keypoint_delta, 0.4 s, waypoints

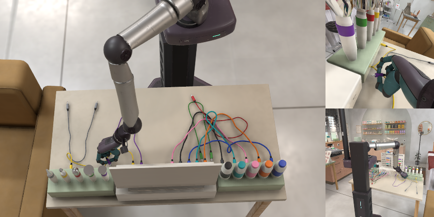R -256 1752 612, 0 93 -38, -100 0 0, 0, tips 15 35 107, 25 53 108, 7 45 62, -10 44 55, -22 42 51. Base. Camera 2581, -1 90 44, 100 1 0

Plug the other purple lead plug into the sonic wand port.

R498501497494502503494502506t503511495i496491495m500500500r500500500l501500500 B500500500
